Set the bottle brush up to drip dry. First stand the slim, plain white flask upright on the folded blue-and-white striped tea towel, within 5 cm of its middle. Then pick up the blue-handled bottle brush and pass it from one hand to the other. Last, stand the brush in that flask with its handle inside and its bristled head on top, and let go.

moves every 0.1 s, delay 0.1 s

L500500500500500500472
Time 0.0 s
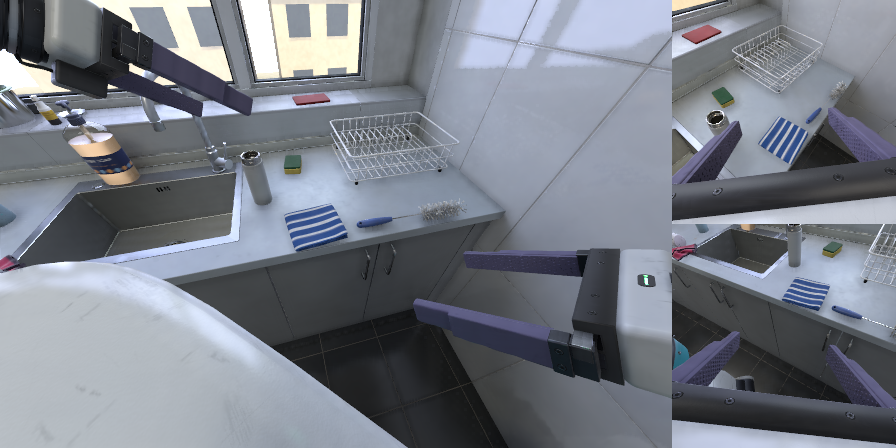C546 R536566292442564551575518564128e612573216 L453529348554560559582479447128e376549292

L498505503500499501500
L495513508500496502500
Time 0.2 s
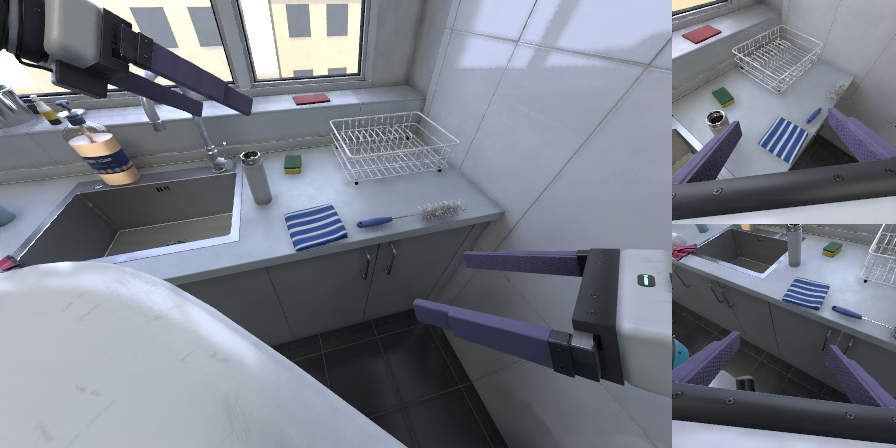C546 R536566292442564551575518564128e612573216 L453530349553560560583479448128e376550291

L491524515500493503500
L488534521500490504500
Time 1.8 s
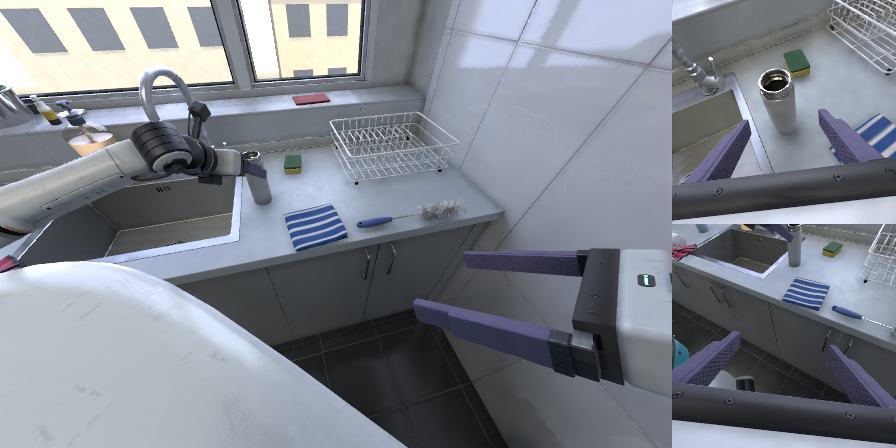C546 R536566292442564551575518564128e612573216 L436584385506566575600500492100e374551287

hold
L500503505
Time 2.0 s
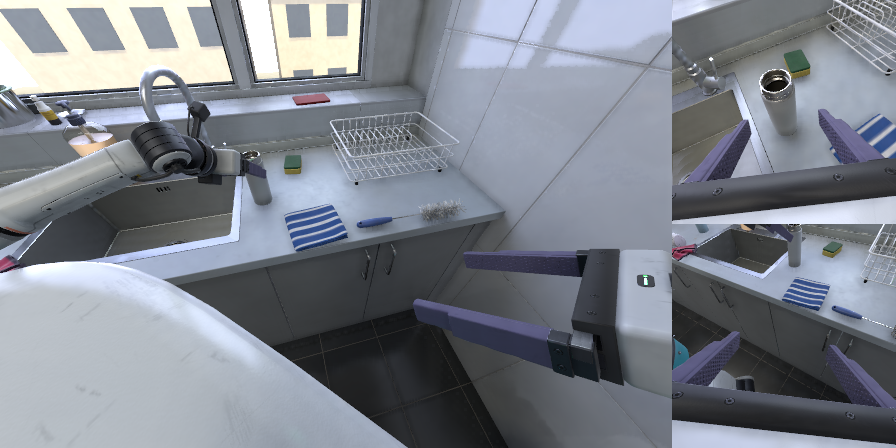C546 R536566292442564551575518564128e612573216 L436584385506566575600500492100e374551287

L500509512
L501517523
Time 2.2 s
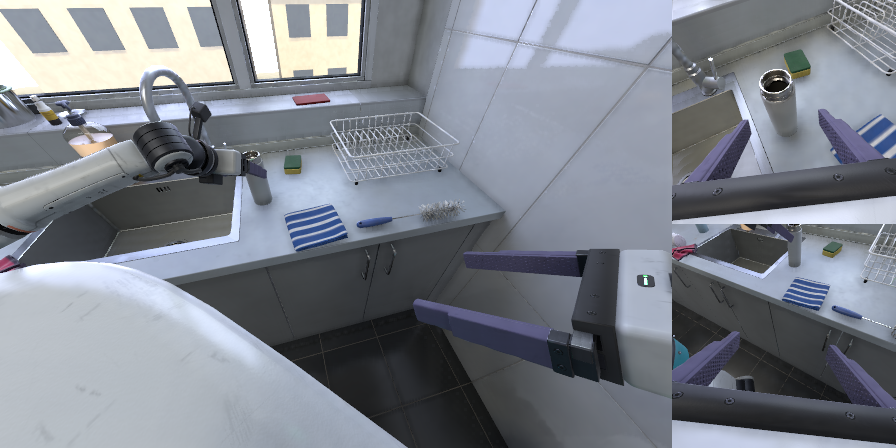C546 R536566292442564551575518564128e612573216 L436585388506566575600500492100e375549289

L501523532
L500526536
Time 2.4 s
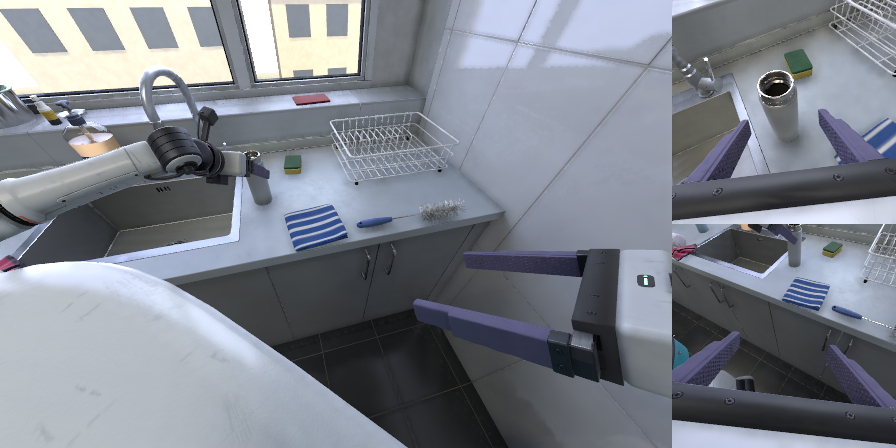C546 R536566292442564551575518564128e612573216 L436591395506566575600500492100e376545294

L500527536
L500522530
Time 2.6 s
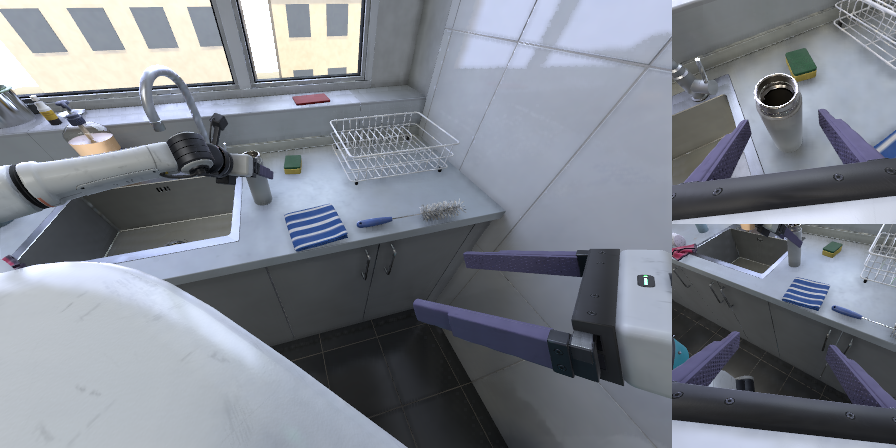C546 R536566292442564551575518564128e612573216 L436597403506566575600500492100e379537300

L501516521500500500460
L501511512500500500460
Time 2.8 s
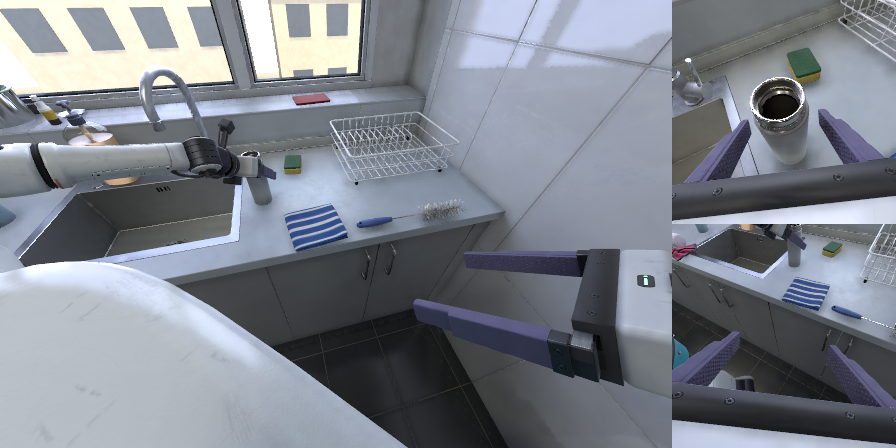C546 R536566292442564551575518564128e612573216 L436600408506566575600500492100e383531306

L501506506500500500460
L500502503
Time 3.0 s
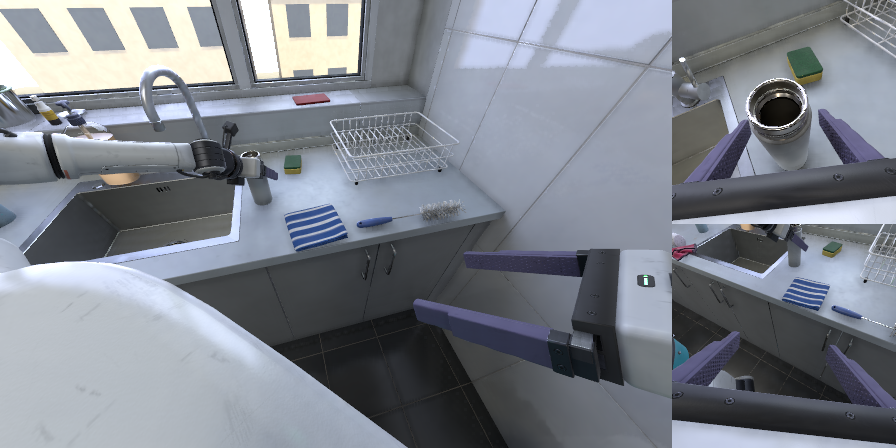C546 R536566292442564551575518564128e612573216 L436602409506566575600500492094e385529308

L500500501500500500460
L500500500500500500460
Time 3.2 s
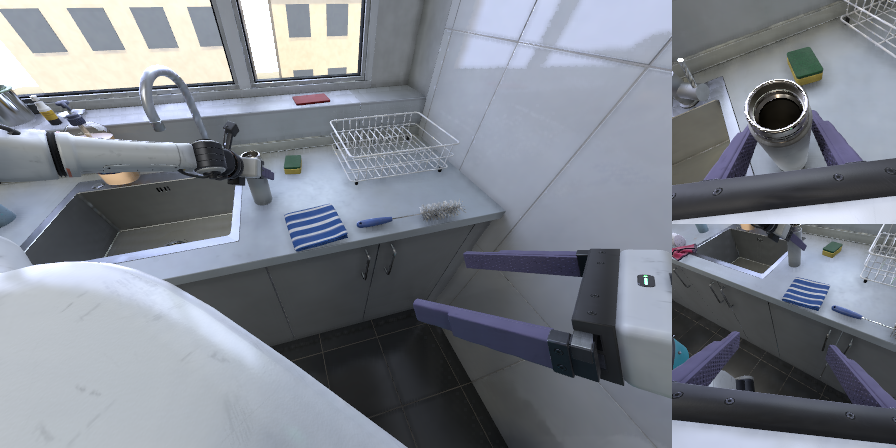C546 R536566292442564551575518564128e612573216 L436602409506566575600500492061e385529308

L500500500500500500490
L500500500500500500490
L500500500500500500490
L500495500
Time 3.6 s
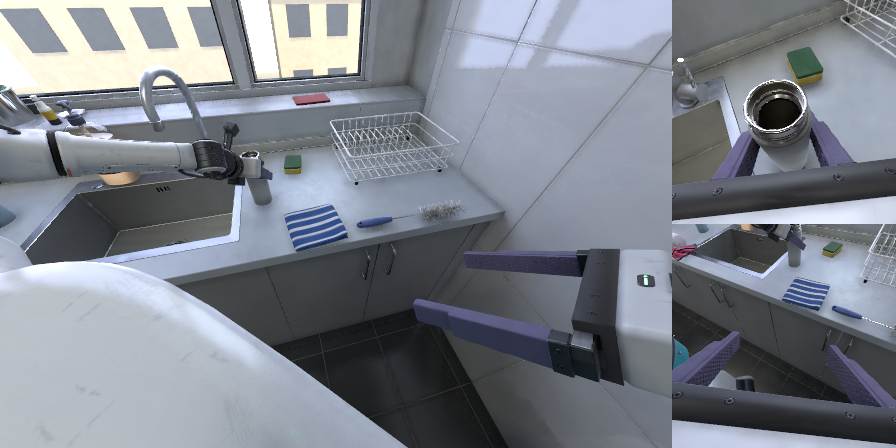C546 R536566292442564551575518564128e612573216 L436602409506566575600500492061e385529308

L501487499
L505478497
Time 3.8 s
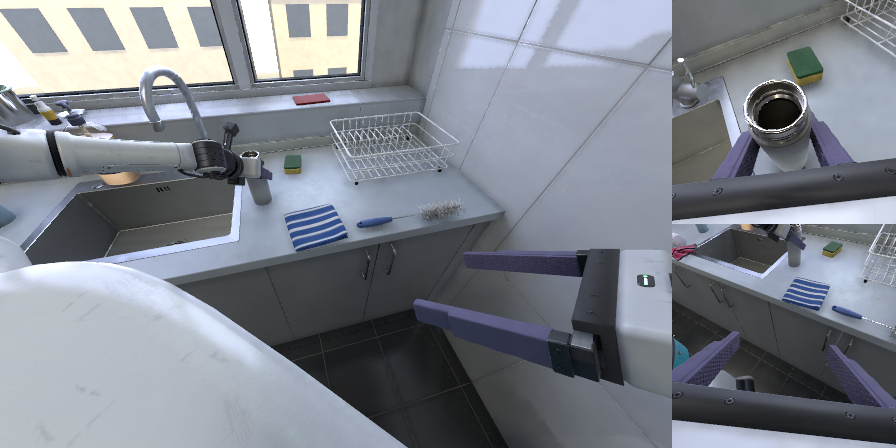C546 R536566291442564551575518564128e612573215 L436601409506566575600500492061e384529307

L510472493
L512474492
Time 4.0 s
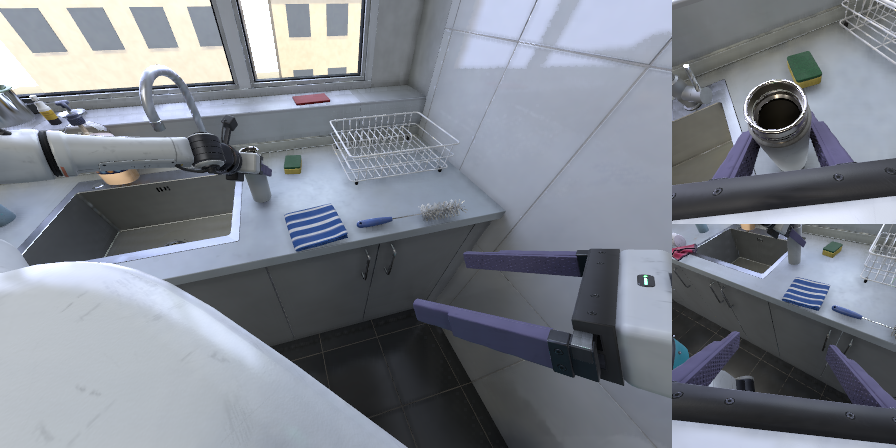C546 R536566292442564551575518564128e612573216 L438595408506566575600500492061e383530306

L510481493
L506489496
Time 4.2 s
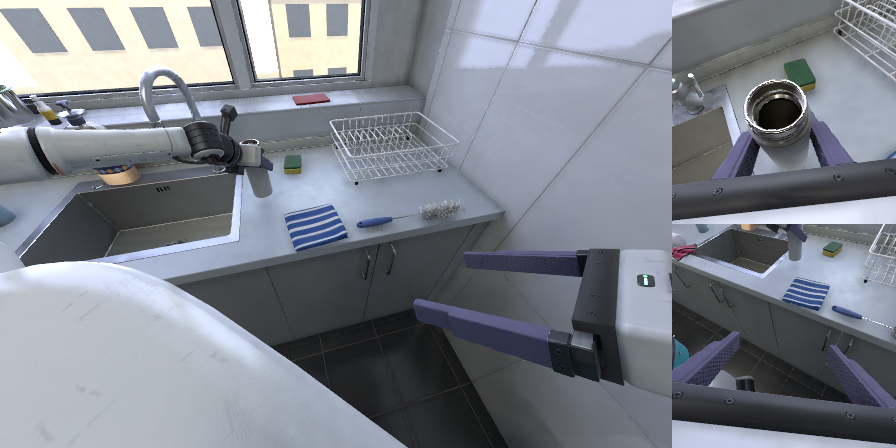C546 R536566292442564551575518564128e612573216 L440590407506566575600500492061e383530305

L503496499
hold
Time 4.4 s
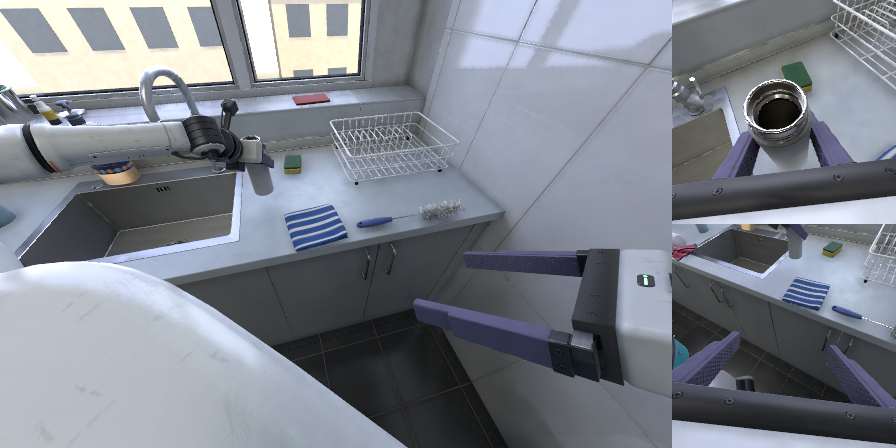C546 R536566292442564551575518564128e612573216 L441588406506566575600500492061e383530305

L500499500
hold
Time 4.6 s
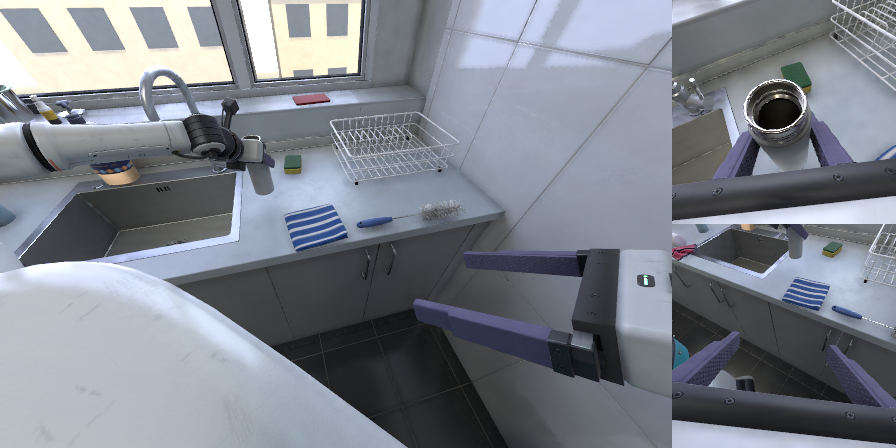C546 R536566292442564551575518564128e612573215 L441588406506566575600500492061e383529305

hold
L505499497
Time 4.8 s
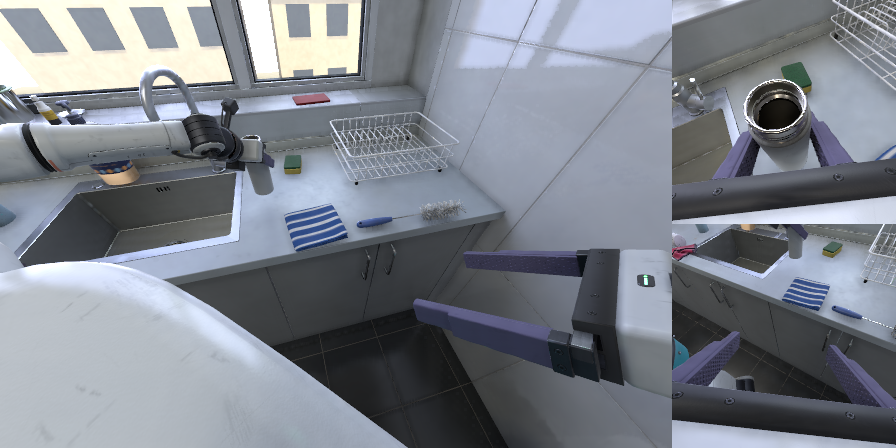C546 R536566292442564551575518564128e612573216 L441588406506566575600500492061e383530305

R500500500500500500460 L512499492
R501501503499502501460 L522499485e504495506
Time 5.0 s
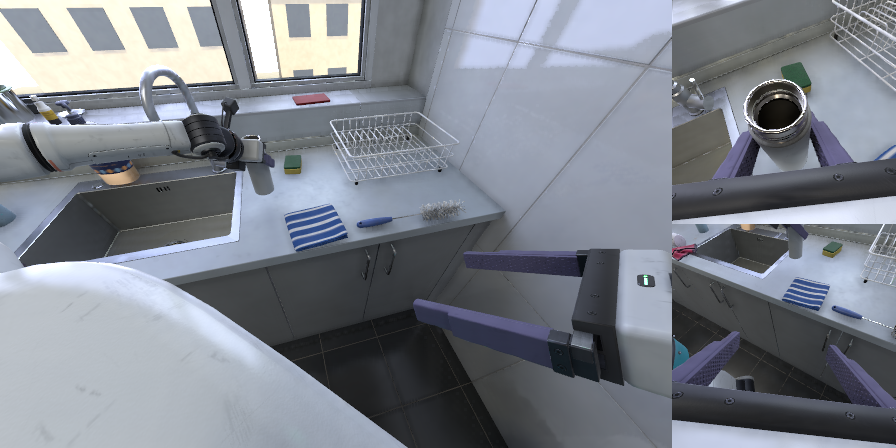C546 R536566292442564551575518564128e612573216 L443588405506566575600500492061e383528306

R502504508498504502460 L531499478500501500500e510489510
R504507514496506504500 L538500474500502500500e513482513
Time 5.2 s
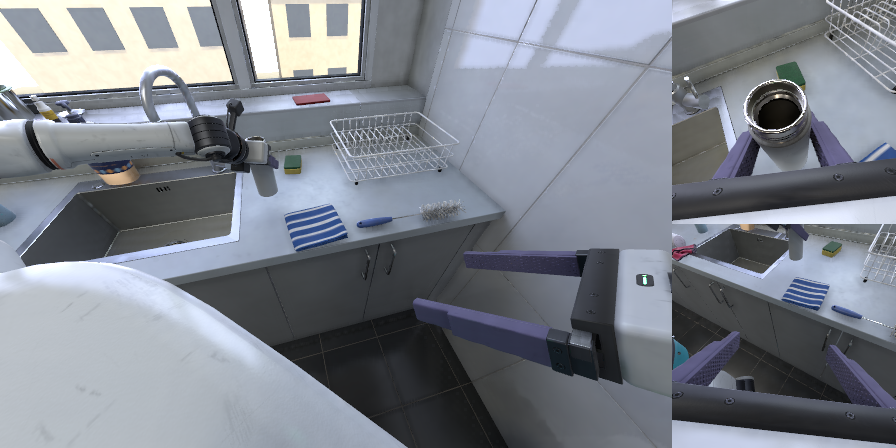C546 R537566293442564551576519562128e612574216 L448588401506566575600500492061e385526308

R506508520494509506500 L541497472500502500500e520478517
R507509524493512507460 L543499470e526478521
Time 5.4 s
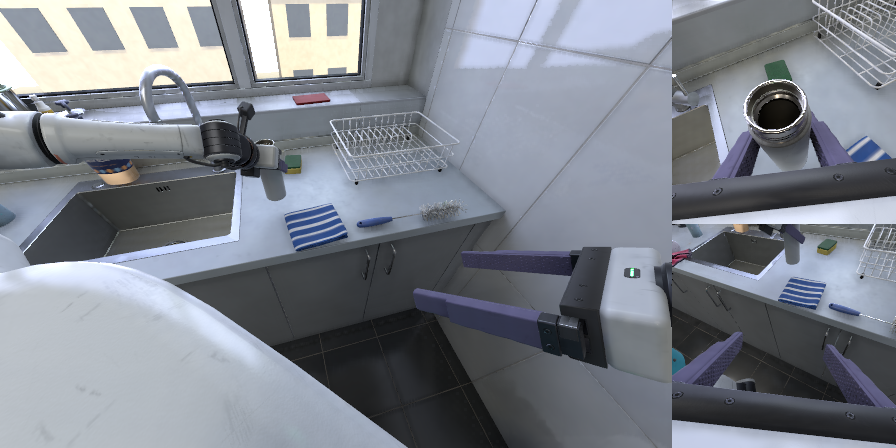C546 R538568296443563552578525557098e611575217 L457588395507565575600500490061e389521312

R507511526493514508460 L544499471499501500500
R507512526493514509471 L543501471499502500500
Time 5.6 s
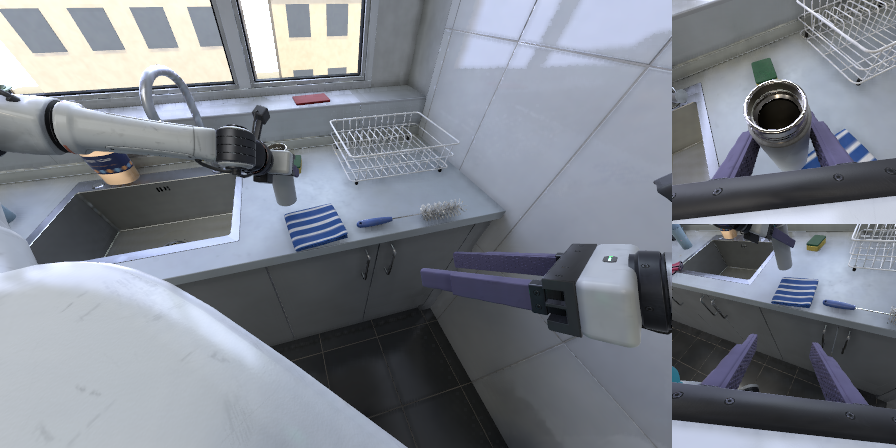C546 R539570302444563554582532548059e609576219 L467587389508566575599500490061e396516317

R507511525493514509500 L542504471500502500500e542474521
R507510525492515508500 L532511477e540479518
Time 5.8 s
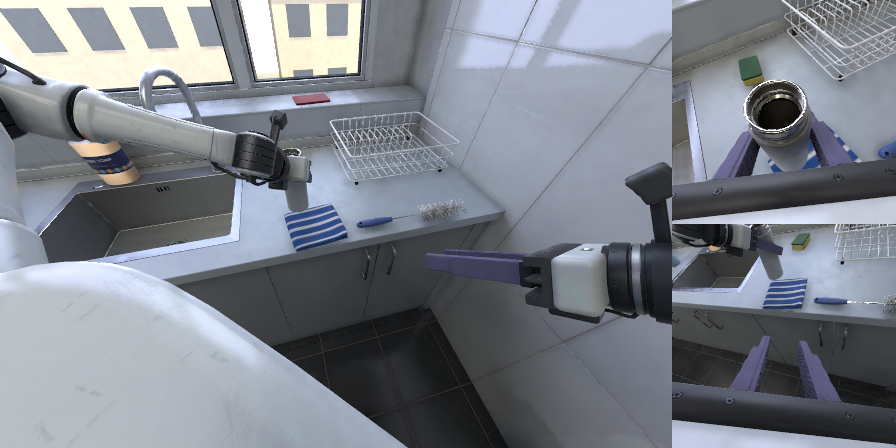C546 R540573308445562556584541537040e608578220 L476588382509566575599500488061e406511322

R508511525492515508500 L517519488500501500500e531488512
R507510525493514508500 L506522496e520495508
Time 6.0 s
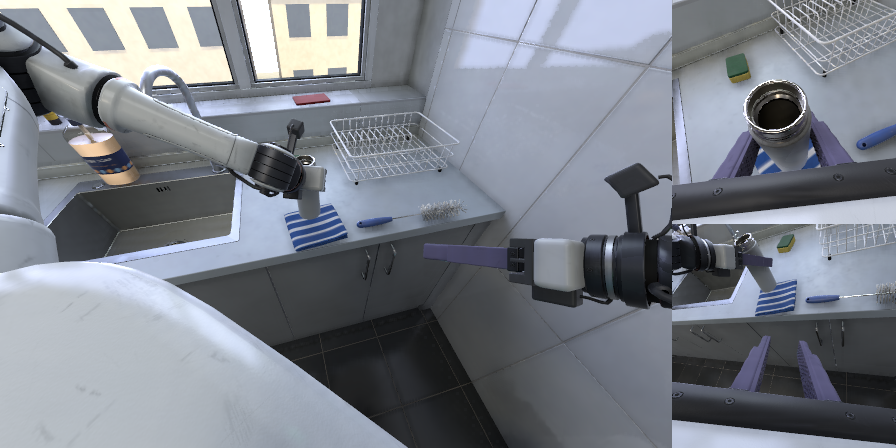C546 R542575313448563558584548524040e606579223 L482591378509566575599500488061e413508325

R506510524492514508500 L501517499e513498505
R507510524492514508500 L500510499e509498503
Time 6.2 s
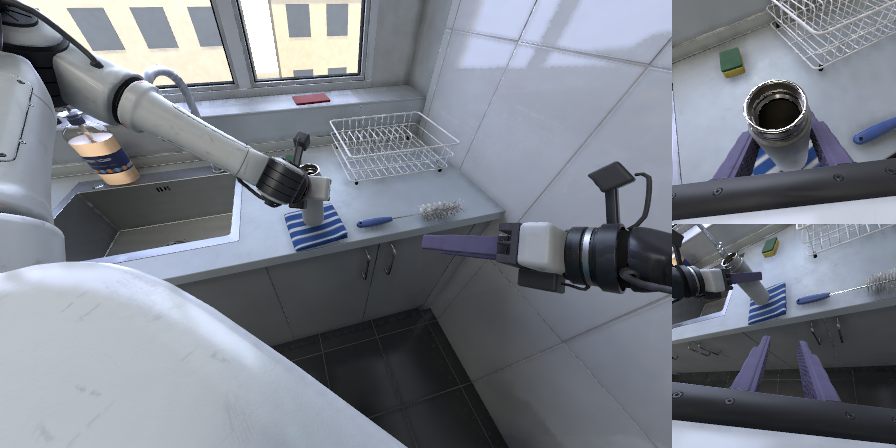C546 R544577319450563559583554512040e604580225 L483596377510566575599500487061e416508326

R507511524493514508500 L500505500499500500539e506496501
R507510523493514508500 Le504497500
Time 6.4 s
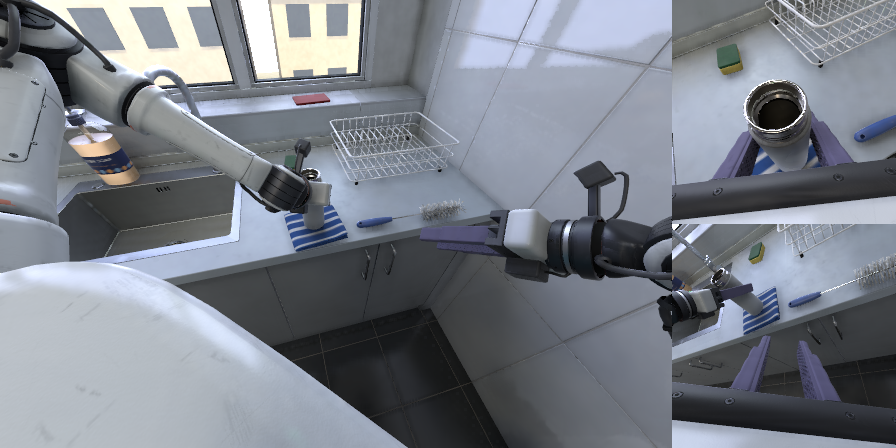C546 R545580324452564561580560500040e602581228 L483598377510566575599500487061e418507326

R507511523492514508500 L499501500500500500500
R507511524492514508500
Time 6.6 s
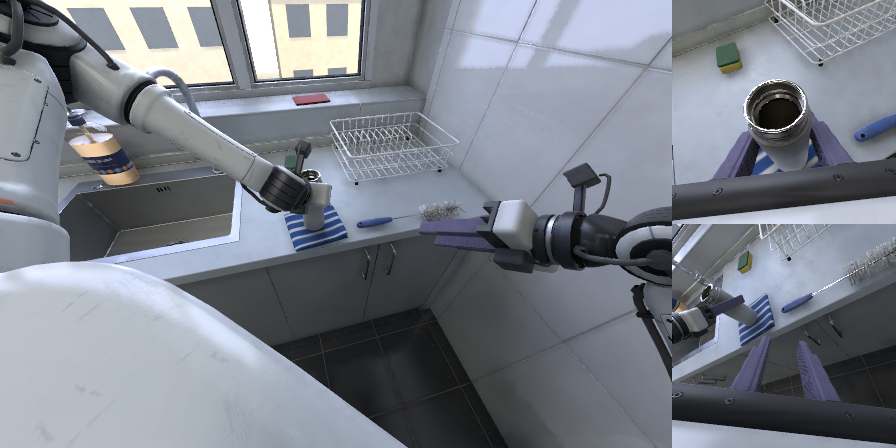C546 R547582329455564562576564488040e600581231 L483598378510566575599500487062e418507326

R507510524493514508500
R507510523493514508500
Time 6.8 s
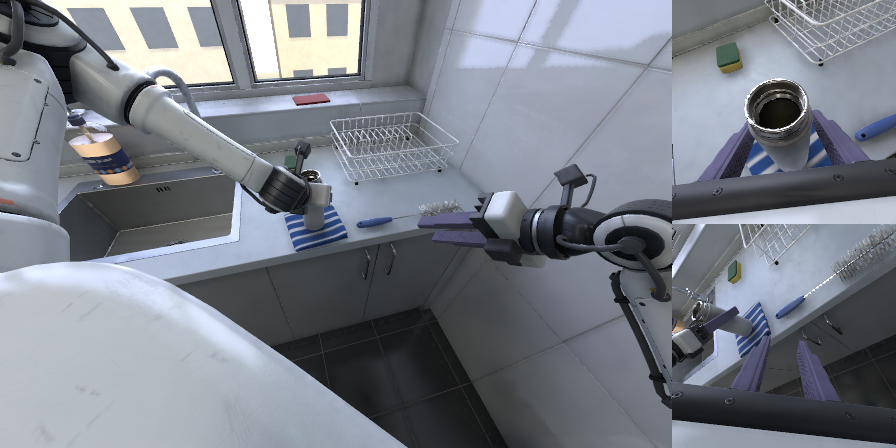C546 R548585335457566562569568476040e597581234 L483598377510566575599500487100e418507326

R507511523492515508500
R507511524492514508500 L500495497
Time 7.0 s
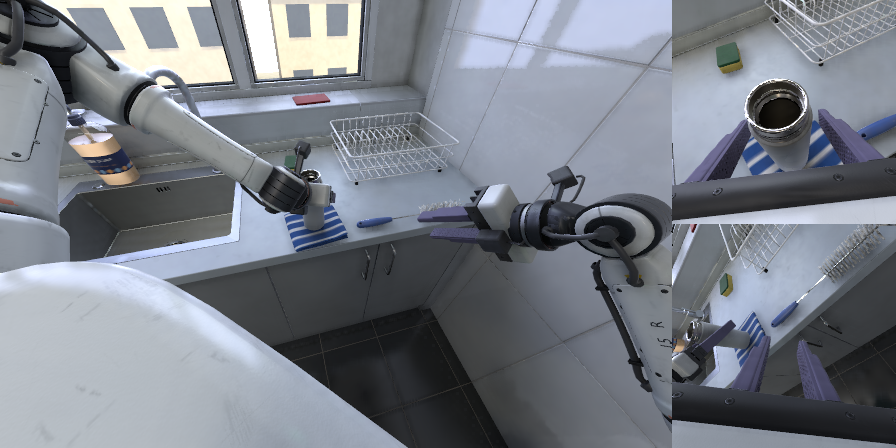C546 R550587340460567563562570465040e595581237 L483598377510566575599500487100e418507326

R507511525492514508500 L499487492
R508511525493514508500 L498476485
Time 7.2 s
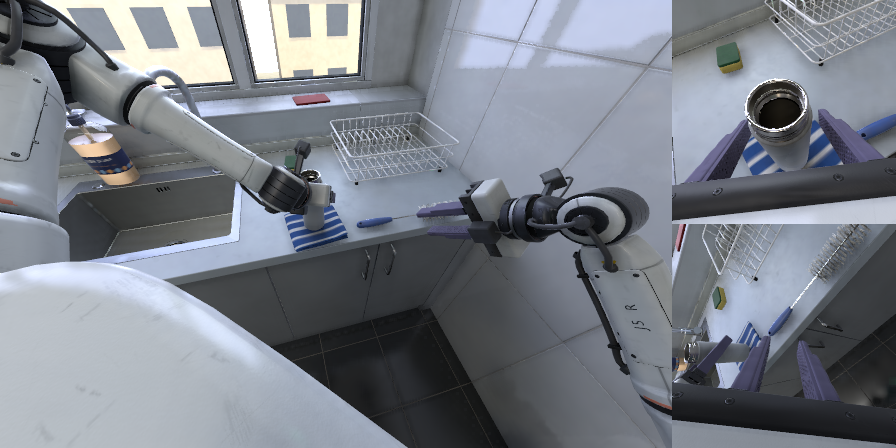C546 R551590345462568562553571454040e592580241 L483596376510566575599500487100e416506325

R507512525493514508500 L498466481
R507513527493515508500 L501457484501501500500e486478482
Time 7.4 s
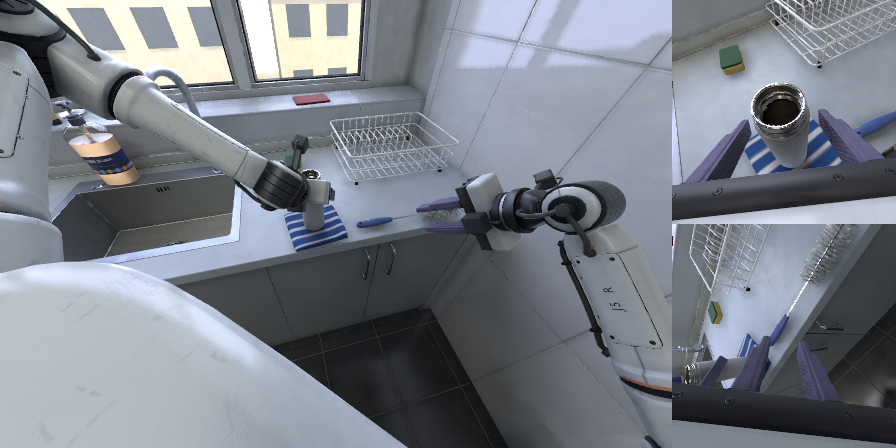C546 R553593351464570562543571445040e589580244 L483590373510566575599500487100e413502322

R506516530492515508500 L505451492501503500500
R503520531493512507500 L508451501501504500500
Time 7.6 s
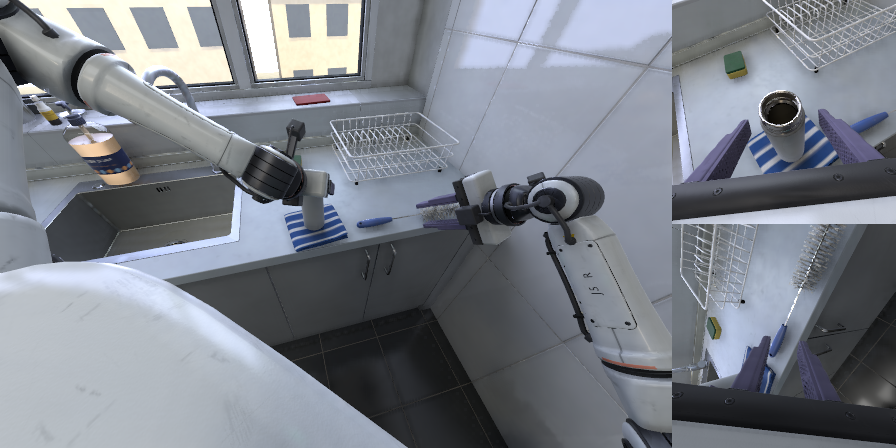C546 R554596357467571562532570436040e586578249 L483580370511565575599500485100e410497318

R500522531495510505500 L510454507501504500500
R497521526497507503500 L509463509501503500500
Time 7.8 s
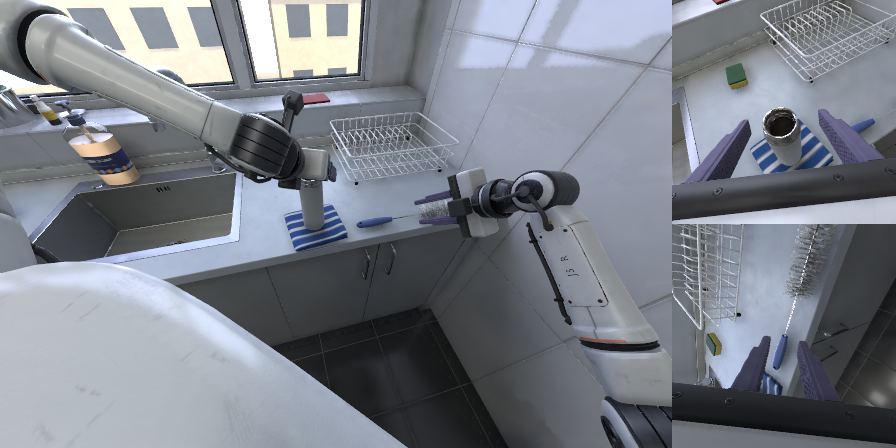C546 R555600364468573560522568430040e582575254 L485569370514565575598500482100e407494314

R496517517 L507474507501503500500
R497510509 L504485504
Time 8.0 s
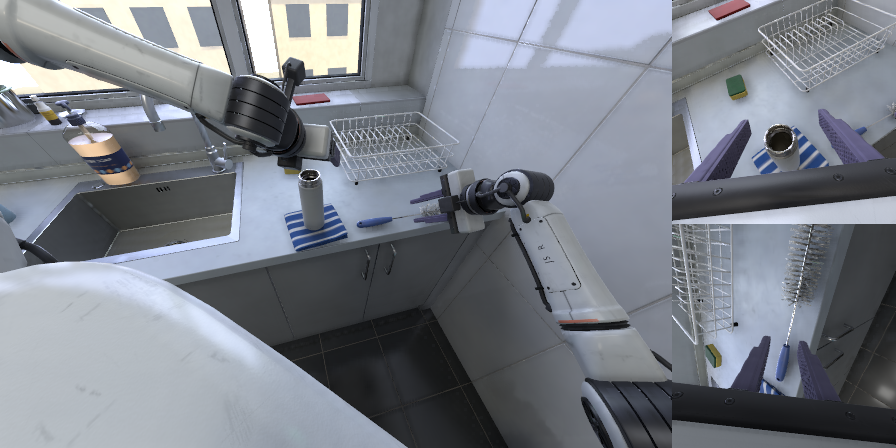C546 R554605369469574560518567428040e578574256 L487562372515564575598500480100e406492312

hold
hold
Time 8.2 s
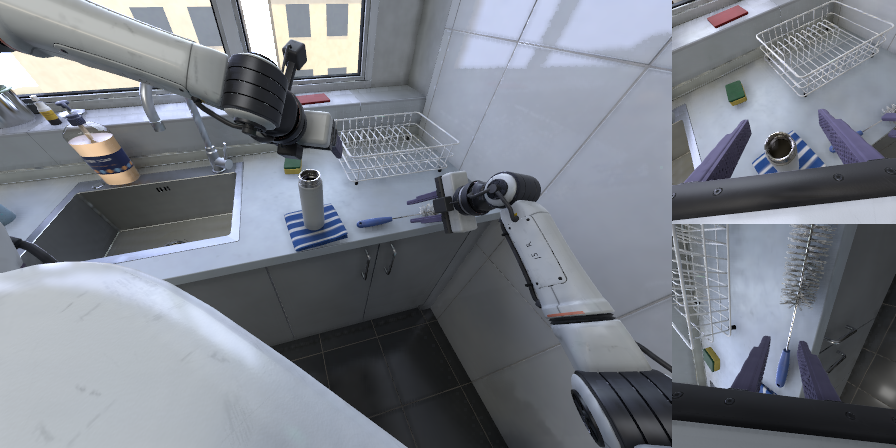C546 R553606371469574560518567428040e578574257 L488559373516564575598500479100e406492312

R500500500
R500500500500500500480
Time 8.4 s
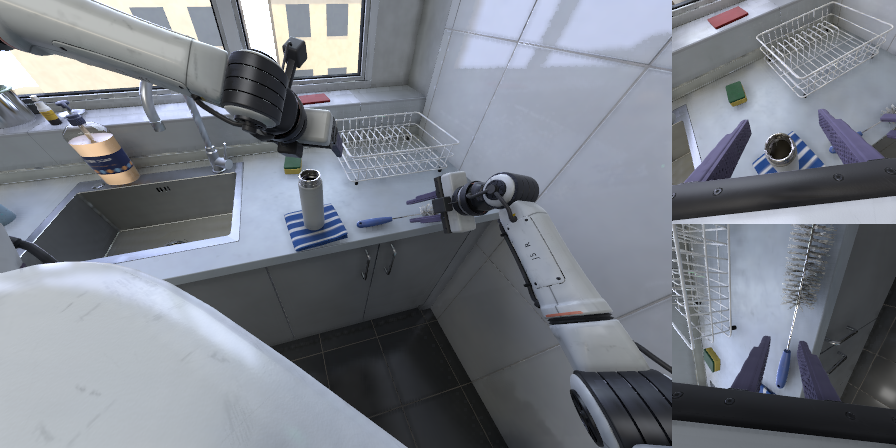C546 R553606371469573561518567428040e578574256 L488559373516564575598500479100e406492312

R499505503
R499513507
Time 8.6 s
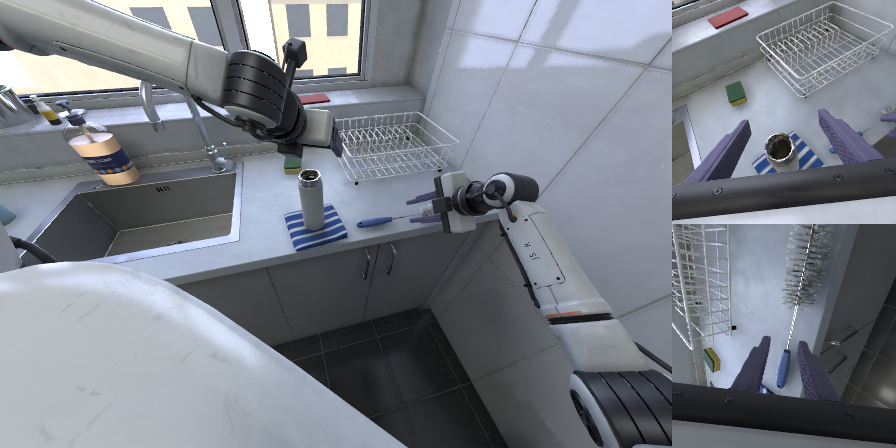C546 R553607371469573561518567428040e577574257 L488559373516564575598500479100e406492312

R497519510
R495521513
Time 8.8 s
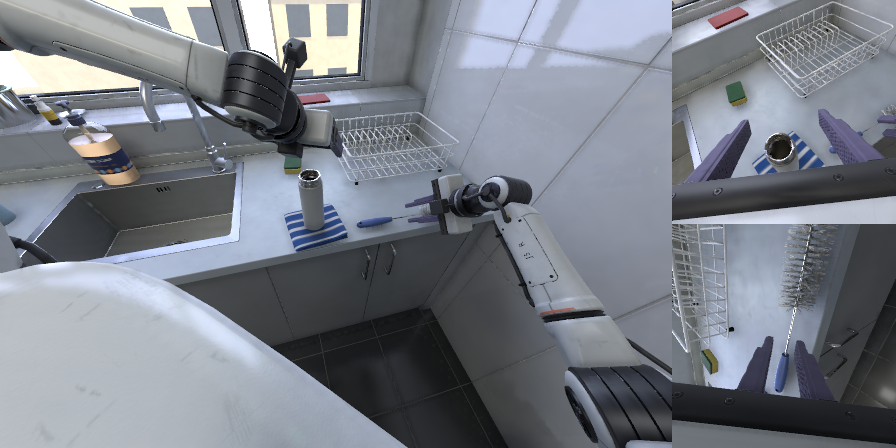C546 R552611373469573560518567428020e575573258 L488559373516564575598500479100e406492312

R495518513
R496512510
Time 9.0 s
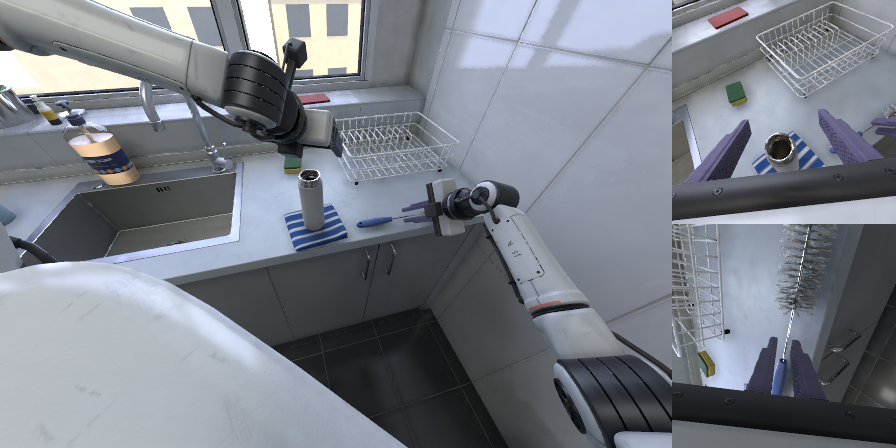C546 R551616376469573560518567428020e572571260 L488559373516564575598500479100e406492312

R497507506
R499504503
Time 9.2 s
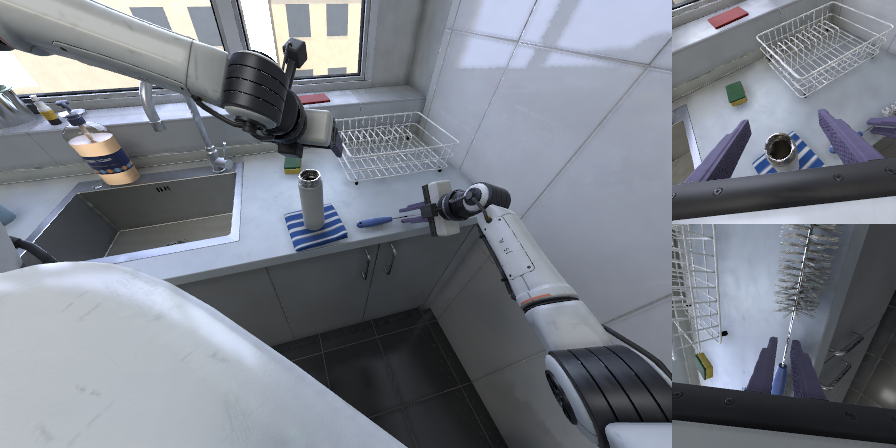C546 R551618378469573560518567428020e571570262 L488559373516564575598500479100e406492312

hold
R500500500
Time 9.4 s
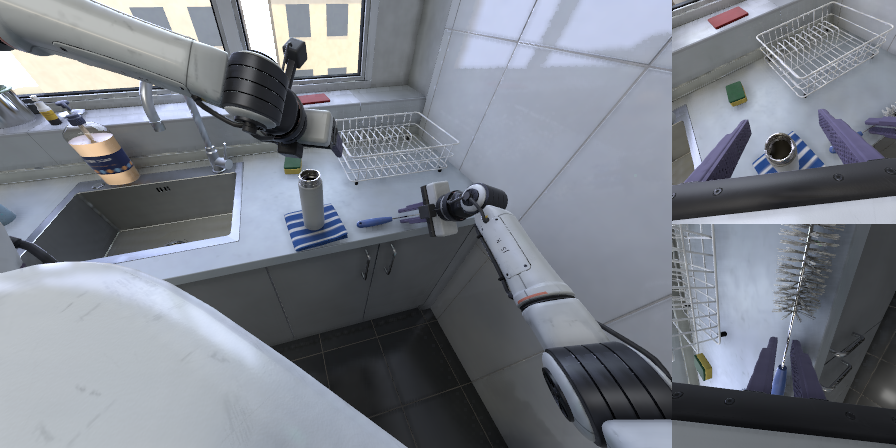C546 R551618378469573561518567428020e571570262 L488560373516564575598500479100e406492312

R500500500500500500480
hold
hold
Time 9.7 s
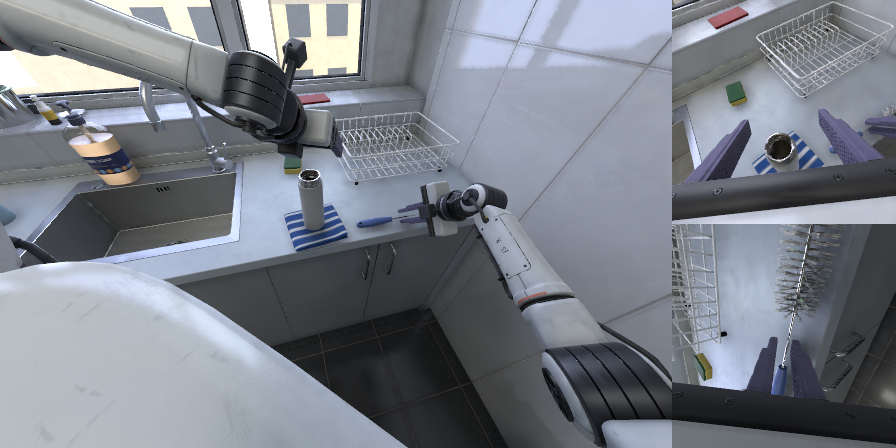C546 R551618378469573560518567428020e571570262 L488559373516564575598500479100e406492312

hold
hold
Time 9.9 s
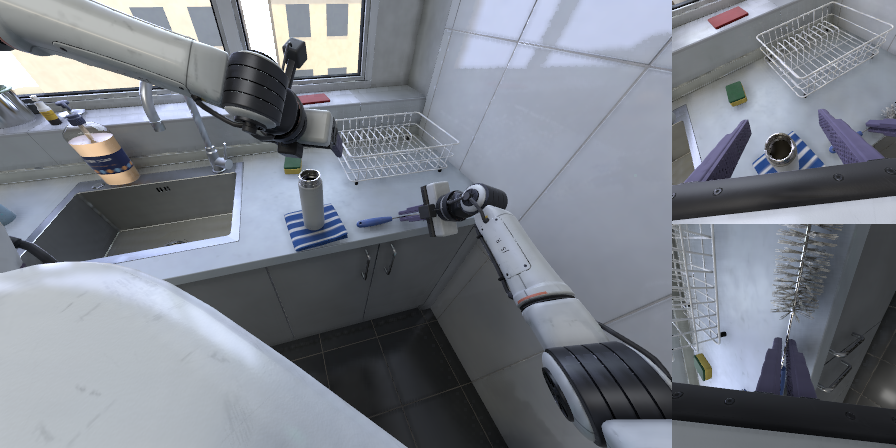C546 R551618378469573560518567428003e571570262 L488559373516564575598500479100e406492312

hold
R500497500
R502491498
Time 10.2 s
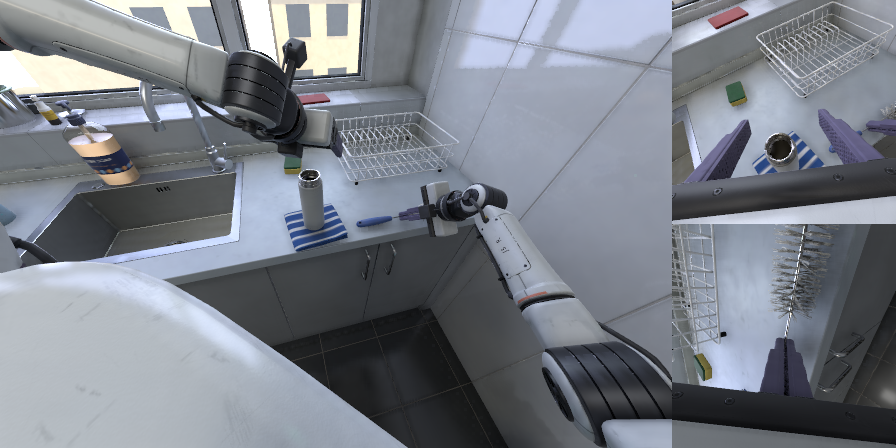C546 R550618378469573560518567428002e571570262 L488559373516564575598500479100e406492312

R505483496
R507475494
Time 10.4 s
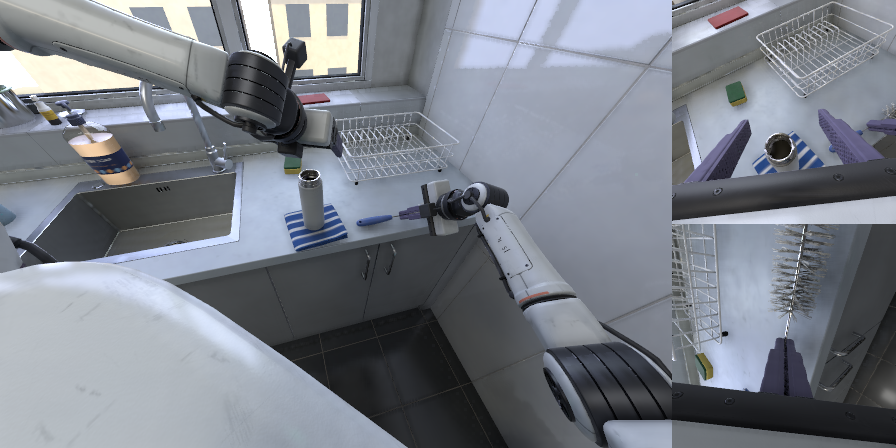C546 R551615377469574561518567428002e572570261 L488559373516564575598500479100e406492312

R507471494
R506475495
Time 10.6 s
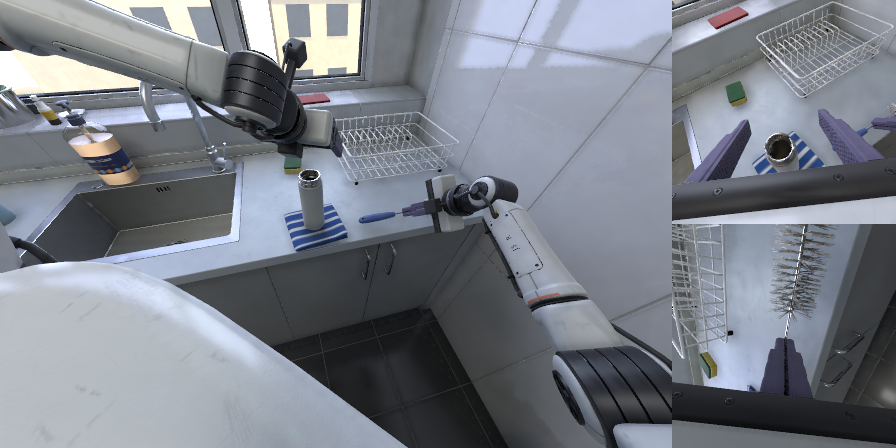C546 R553609376470573561518567428002e575570260 L488559373516564575598500479100e406492312

R504483497
R502492499
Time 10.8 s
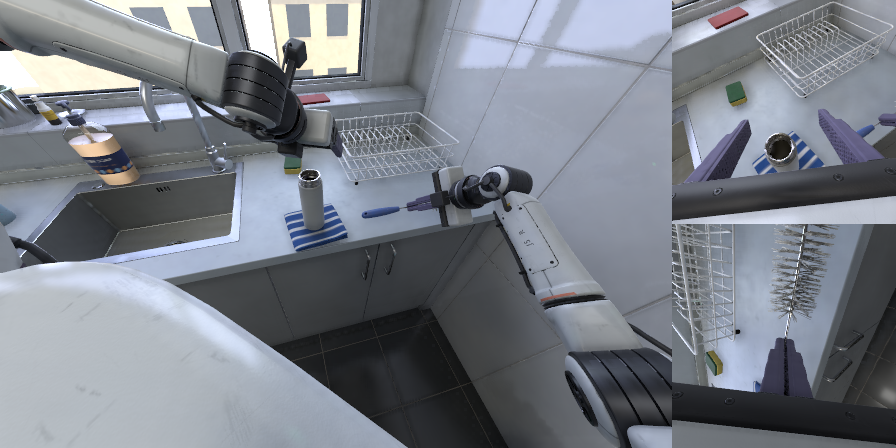C546 R554604375470573561518567428002e577569260 L488559373516564575598500479100e406492312

hold
R500500500
